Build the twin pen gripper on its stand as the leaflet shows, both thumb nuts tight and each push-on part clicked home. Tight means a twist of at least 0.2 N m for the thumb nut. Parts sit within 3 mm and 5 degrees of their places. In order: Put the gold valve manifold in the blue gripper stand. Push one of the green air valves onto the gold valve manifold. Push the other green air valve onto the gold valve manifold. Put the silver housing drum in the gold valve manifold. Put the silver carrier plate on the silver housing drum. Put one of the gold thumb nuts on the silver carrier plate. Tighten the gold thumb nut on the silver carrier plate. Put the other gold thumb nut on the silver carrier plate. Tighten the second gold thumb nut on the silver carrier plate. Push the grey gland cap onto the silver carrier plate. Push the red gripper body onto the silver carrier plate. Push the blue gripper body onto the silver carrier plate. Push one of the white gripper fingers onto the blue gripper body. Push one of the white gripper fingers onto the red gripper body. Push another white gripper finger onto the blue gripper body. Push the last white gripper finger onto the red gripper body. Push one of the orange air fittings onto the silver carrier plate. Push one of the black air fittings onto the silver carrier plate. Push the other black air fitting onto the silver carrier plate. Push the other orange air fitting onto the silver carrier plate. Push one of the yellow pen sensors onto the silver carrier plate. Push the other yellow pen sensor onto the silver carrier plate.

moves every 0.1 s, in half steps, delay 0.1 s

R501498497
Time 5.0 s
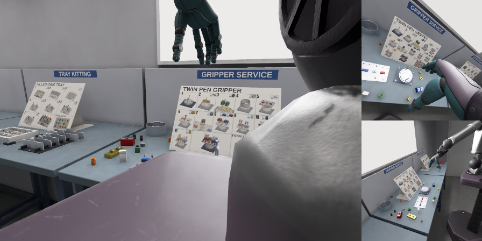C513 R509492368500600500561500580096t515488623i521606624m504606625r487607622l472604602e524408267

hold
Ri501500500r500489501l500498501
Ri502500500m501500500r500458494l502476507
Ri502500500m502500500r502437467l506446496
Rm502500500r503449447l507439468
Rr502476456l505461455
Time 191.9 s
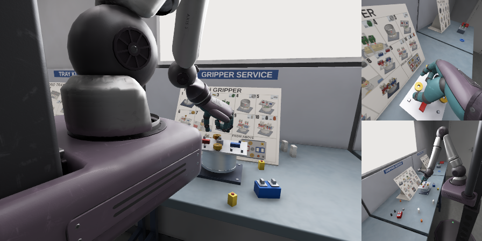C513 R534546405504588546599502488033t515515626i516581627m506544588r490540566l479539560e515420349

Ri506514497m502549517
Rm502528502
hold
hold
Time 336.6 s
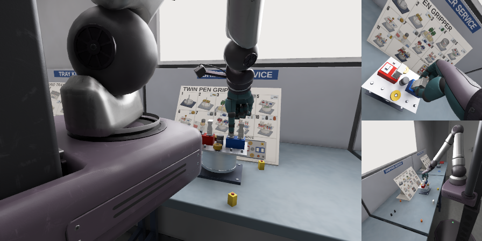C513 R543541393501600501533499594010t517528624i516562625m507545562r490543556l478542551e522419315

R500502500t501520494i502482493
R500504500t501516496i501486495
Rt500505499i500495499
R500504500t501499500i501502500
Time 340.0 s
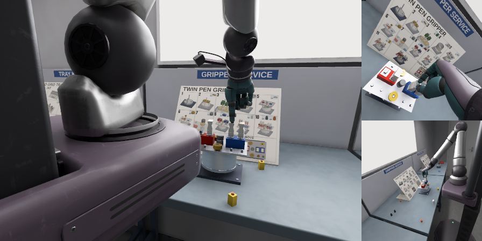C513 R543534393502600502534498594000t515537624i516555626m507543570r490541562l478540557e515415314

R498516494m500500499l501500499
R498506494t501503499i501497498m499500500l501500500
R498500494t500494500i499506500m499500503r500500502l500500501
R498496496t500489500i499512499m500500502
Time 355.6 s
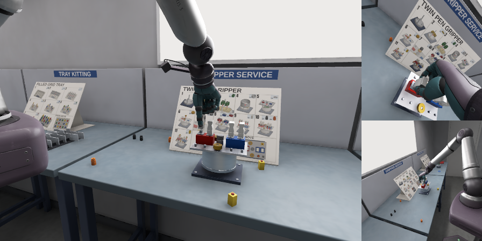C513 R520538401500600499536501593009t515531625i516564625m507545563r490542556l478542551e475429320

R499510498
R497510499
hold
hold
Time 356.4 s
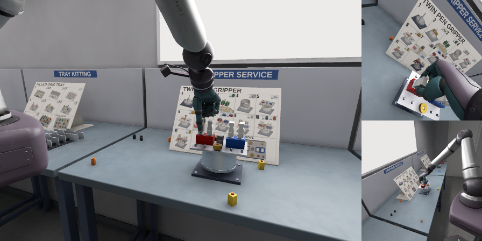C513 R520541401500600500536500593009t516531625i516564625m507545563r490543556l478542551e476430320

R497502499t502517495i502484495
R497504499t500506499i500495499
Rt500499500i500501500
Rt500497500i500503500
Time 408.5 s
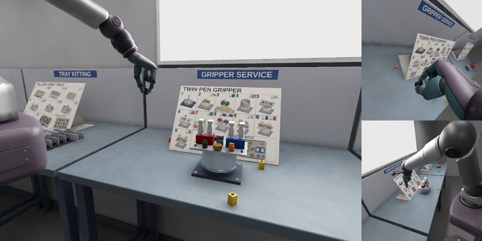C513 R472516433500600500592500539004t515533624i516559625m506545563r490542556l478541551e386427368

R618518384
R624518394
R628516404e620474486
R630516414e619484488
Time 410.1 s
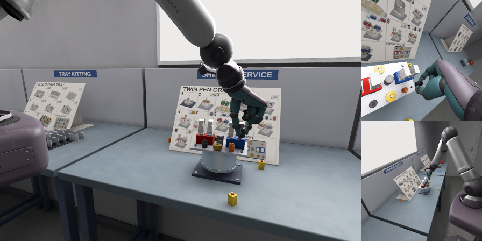C513 R547540380499600500592501539004t515533624i516559625m506545563r490542556l478541551e465426349

hold
hold
hold
hold
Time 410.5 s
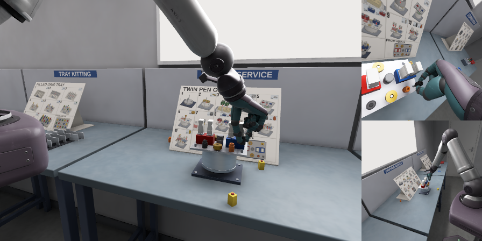C513 R548546380500600500592500539004t515533624i516559625m506545563r490543556l478541551e468428348

hold
R497500499
hold
R497500499
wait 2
R497510499
R499520498503500501500
R498524496
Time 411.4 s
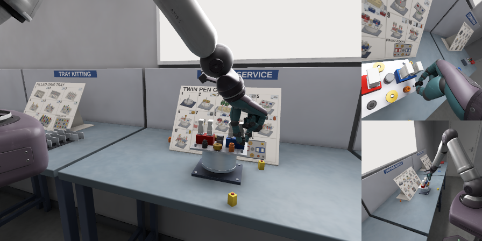C513 R548546380500600500592500539004t515533624i516559625m506545563r490543556l478541551e468428348

R500518496
R499512498
R497510499
hold
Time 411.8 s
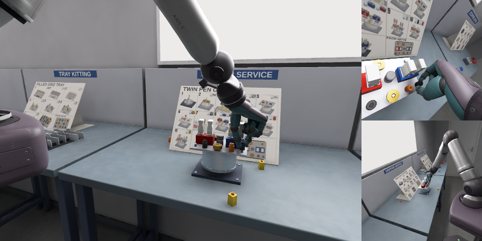C513 R548549380499600501592500539004t515533624i516559625m506545563r490543556l478541551e471430345

hold
R499500498t502511497
hold
hold
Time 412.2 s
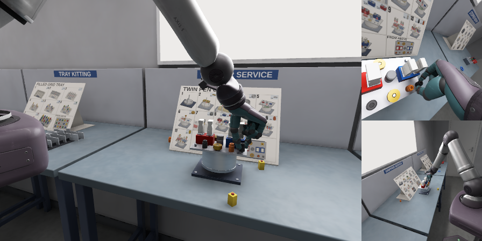C513 R548551380499600501592500539004t514533624i516559625m506545563r490543556l478541551e472430345

R497500499t502517494i502484494
R497502499t502515495i502486495
R497504499t501505499i501495499
Rt500498500i500501500
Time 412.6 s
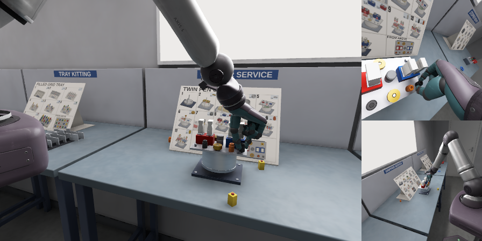C513 R548551380499600501592500539004t515534624i516559625m506545563r490543556l478541551e472431345

Rt500496500i500503500
R499496498
R497482499
R497466499t500504500i500496500m500498511r500498510l501498509
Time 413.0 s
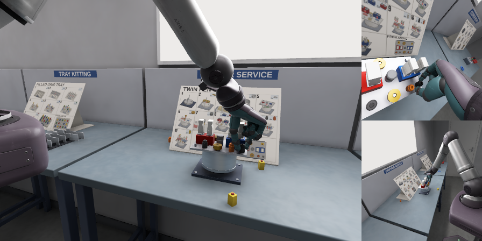C513 R548551380499600501592500539008t515531624i516561625m506545563r490543556l478541551e473431344

R497466499
R497478499i500495500
Rt500503500i501495500r500500503l500500502
R499500498t500503500i501495500
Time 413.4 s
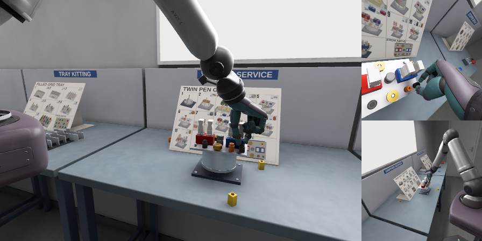C513 R548547380499600501592500539002t515534624i516558625m507543573r490541565l479539559e469428346

Ri501495500
R497504499t500503501i500495500
R497506499t500503501
R497508499t500504500
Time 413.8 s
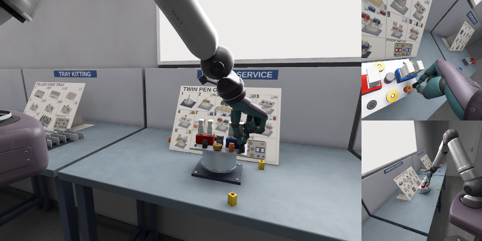C513 R548547380499600501592500539000t515536624i517553626m506543574r490540566l479539560e469429346

R498510496t500506500
R498514496t500510497i501493497r500500499l500500499
R497520497t501514495i502488496m500500497r500500497l500500497
R497524499t502516494i503485494
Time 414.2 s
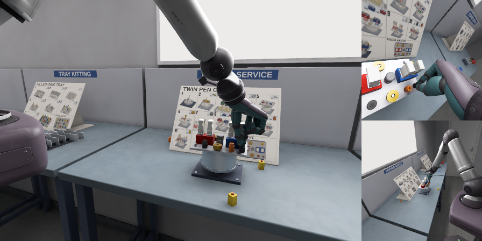C513 R548548380500600501592500539000t515538625i517550625m506543574r490540566l479539560e470429345

R496526500i503485494m500500497r500500497
R495530498t502516494i503484493m500500497r500500497l501501498
R495528498i503483492m500500497l501501498
Rt503518493i503482492m500500497r500500497l500501498
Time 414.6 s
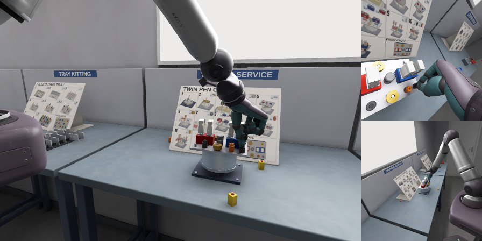C513 R548548380500600501592499539000t514541624i517548625m507543571r490540563l479539557e471429345

R497520497t504519493i504481491m500500497l500500498
R495510498t504519492
R497502497t503512495i502488494m500500501r500500501l501500500
R497492497t502499499i500503499m500500505r500500502l500499504
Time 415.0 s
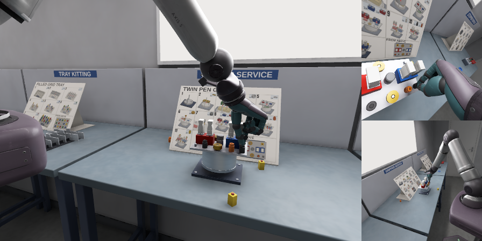C513 R548548380500600502592499539000t513541624i517549625m507544567r490540559l479540554e471429345

R497490497t502490500i498515501m500500506r500500506l500499503
Rt501489501m500500506
R497494497i498511501l500500502
R497500497r500500502
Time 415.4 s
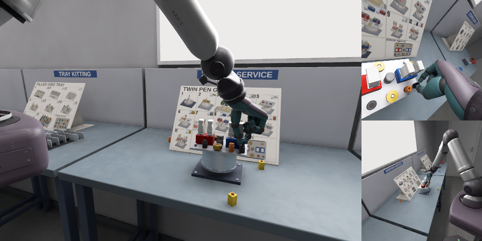C513 R548547380499600501592500539000t515536624i517557625m507543572r490540563l479539557e469429346

R497518499t500498500
R499534498l500500502
R499532498
R499518498
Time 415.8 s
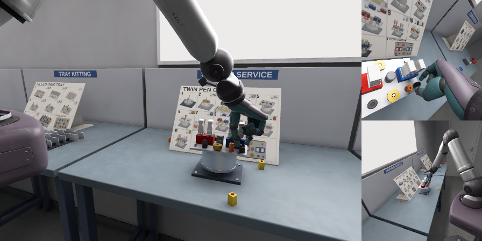C513 R547548380499600501592500539009t515530624i516564626m507543574r490540566l478539558e471430345

hold
hold
hold
Rt500505500i500494500
hold
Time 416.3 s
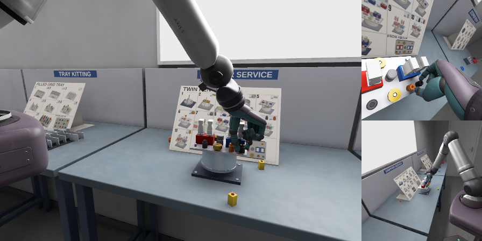C513 R548552380499600501592500539009t515530624i516564626m507543574r490540566l478539560e473431344

Rt500505500i500494500
Rt500501500
Rt501508497i502489496m500500499r500500499l501500499
Rt501516494i503482493m500500497r500500497l501500497
Rt502521492i504477490
R497500499m500500497r500500497l501500497
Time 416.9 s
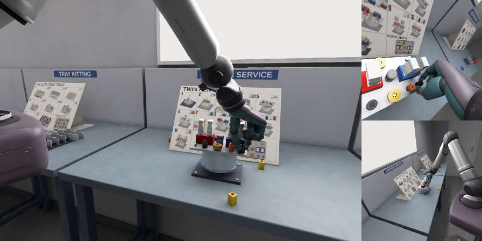C513 R548552380499600501592500539003t515534624i516559626m507544572r490540564l479539558e473431344

Rm500500497r500500497l501500497
Rm500500497r500500497
Rm500500497r500500497l500500498
Rm500500497r500500497l500500498
hold
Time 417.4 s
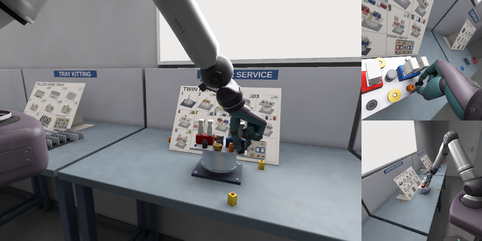C513 R548552380499600501592500539002t515534624i516559626m507544568r491540560l479539555e473431344

Rt503520493m500500497r499501498l500501498
hold
R497496499t503519493i503480492m500500497r500501498
R498494501t503518494m500501498r500501499l500501499
Rt503517494i503481493
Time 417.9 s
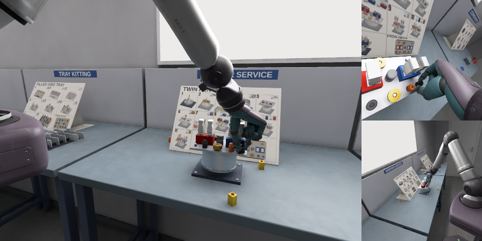C513 R548552380499600501592500539002t515534624i517559626m507544564r490540557l479540552e473431344

Ri502481493m500501499r500501499l500501499
Ri501482493r500501499
hold
hold
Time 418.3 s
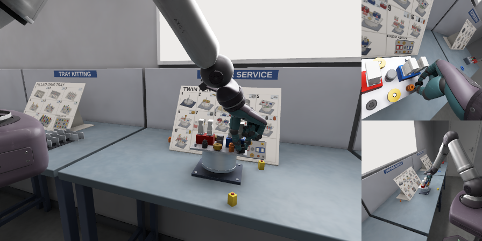C513 R548552380499600501592500539003t515534624i516559626m507545563r490542556l478542551e473431344

Rr499502500
R497498499t502513496i502487495r500501500
R497500499t501504499i501495499
Rt500499500i500501500r500499500
Rt500497500i500503500r500499500
Rt500496500i499504500
hold
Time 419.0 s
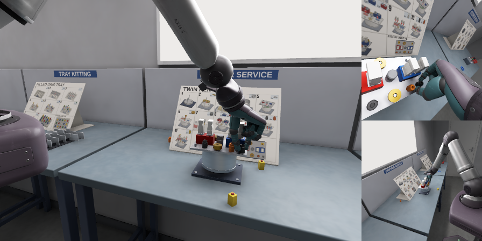C513 R548552380499600501592500539006t515532624i516561626m507545563r490542556l478542551e473431344

Rt500499500i499503500m500500502r500499502l500499501
Ri500501499m500499505r500497503l500499504
Rm500497506r500499506l500499503
Rm499499506l501499505
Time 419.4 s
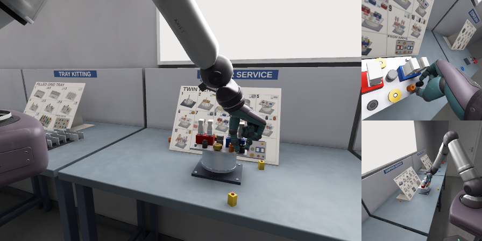C513 R548552380499600501592500539010t515529624i515564625m507544566r490540559l478540553e473431344

Rm499500504r500500503l500500503
Rm500501504r500500502l500500503
Rm500501503r500500502l500500502
Rm500500502r500500502
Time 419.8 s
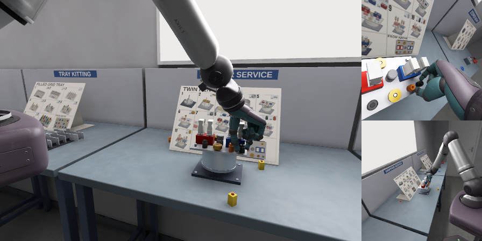C513 R548552380499600501592500539010t515530624i515565625m506543571r490540563l478540557e473431344

R500496500m500500502r500500502
R500478500r500500502l500500501
R500456500t500497500i500502500
R497426499497498499500l501499501
R494402501495492498500e423460539
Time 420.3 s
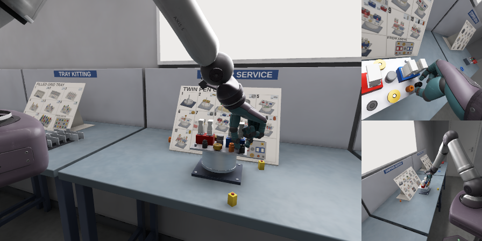C513 R548549380499600501592500539010t515529624i515565625m507543574r490540566l478540559e471430345

R491376504489486496500
R485358511488480492500
R475350517485476491500
R461352525483474490500
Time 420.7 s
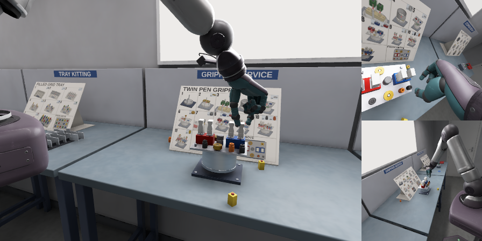C513 R547533380501600497590500544013t515527624i515567625m507543574r490540566l479539559e456422351

R436372543480472489500
R412398559479470487500
R389444576480470485500
R378482585480468485500
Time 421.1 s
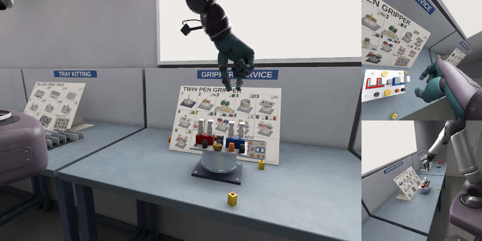C513 R538507387510599487581500559014t515527624i515567625m507543574r490540566l479539559e438415351

R373514594482468484500
R374524597481466482500
R379526604483466481500
R384526611485466480500
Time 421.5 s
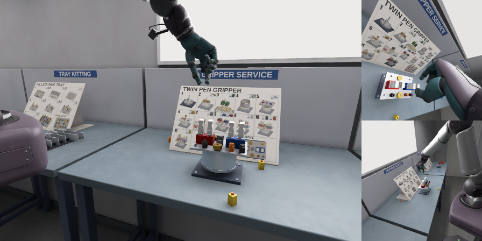C513 R520506401521596480570500572014t515527624i515567625m507543574r490540566l479539559e423413352

R397526620486468482500e418534568
R409524628488470481500e425544578
R427520638489472481500
R441520643492474482500
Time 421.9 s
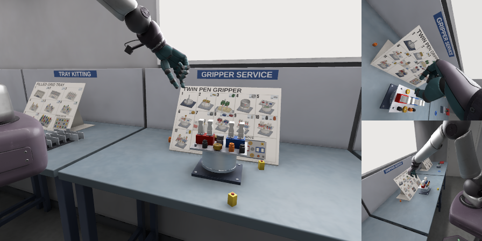C513 R500511423538589476553500585014t515527624i515567625m507543574r490540566l479539559e410418362

R459526644493478483500
R471542641494482487500
R479572624497488493500
R485602602
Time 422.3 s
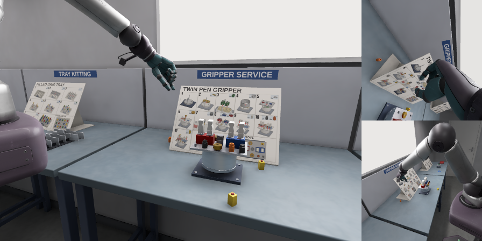C513 R493514445549584477542500591014t515527624i515567625m507543574r490540566l479539559e403429377

R490628572
R492642551
R494648533
R498648520
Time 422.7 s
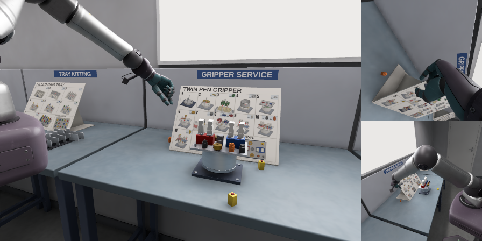C513 R490535464552583478538501592014t515527624i515567625m507543574r490540566l479539559e403445393

R500634511
R502614504
R500586500
R499562498
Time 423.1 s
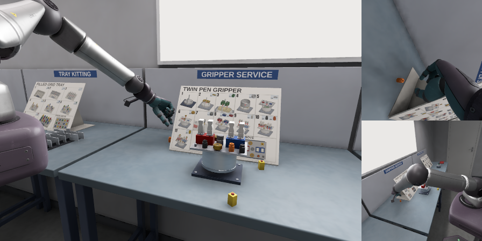C513 R490559467551583478538501592014t515527624i515567625m507543574r490540566l479539559e402463402

R499536498
hold
hold
hold
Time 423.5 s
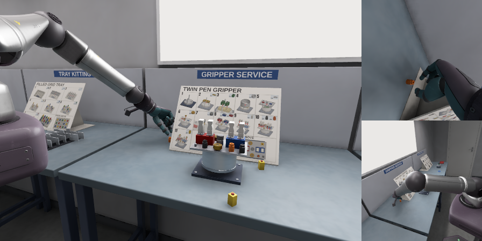C513 R490567468552583479538500592014t515527624i515567625m507543574r490540566l479539559e402470404

hold
hold
R502498495
R502496495
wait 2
R501498497
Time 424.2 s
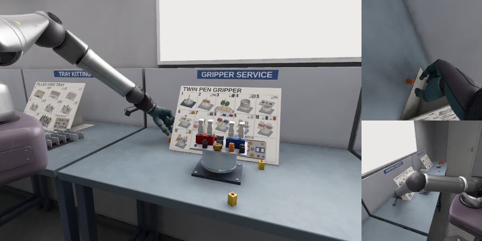C513 R490567467552583479538500592014t515527624i515567625m507543574r490540566l479539559e402469404

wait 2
R504512498
R507526501
R507538501
R503538501t500505500i500496500
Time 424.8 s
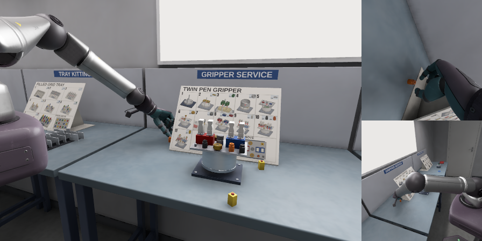C513 R490569467552583479538500592014t515527624i515567625m507543574r490540566l479539559e403471405

R501530497
R500520496t500505500i500496500
R501510497t500504500i500496500
Rt500504500i500496500
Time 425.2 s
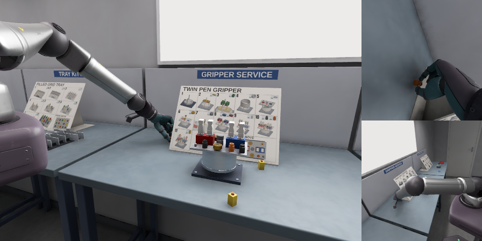C513 R491575468551583479538500592007t515532624i515563625m507543574r490540566l479539559e403476406

Rt500504500i500495500
R499500498t500501499i500498499
Rt501506498i501494498m500500499r500500499l500500499
Rt502510497i502491497m500500497r500500497l500500497
Rt502511497i502490497
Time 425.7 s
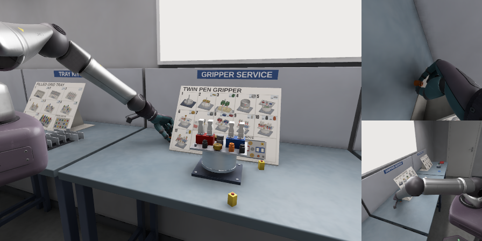C513 R491575468552583479538500592004t514533624i516560625m507543574r490540566l479539559e403477406

R501496497t502511497m500500497r500500497l501500497
R500478496t501511497i501490497m500500497r500500497l501501498
R500454496m500500497l501501498
R501420497m500500497r500500497l500500498
